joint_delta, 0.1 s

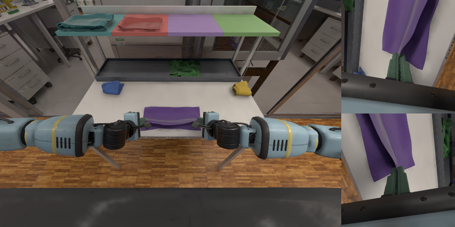R joints 91 46 -100 121 10 -61 5, 519 -145 854, 74 21 -63, 65 -1 76, 2. L joints 97 44 -109 120 9 -60 10, 520 138 852, 74 -22 -63, -65 1 -76, 2. Torso joints 439. Base. Head 0 52. Camera 171 0 1344, 62 0 -78, 0 -100 0

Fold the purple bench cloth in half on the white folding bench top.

R483499482505434492532498 L474501492506435485525498 E500500
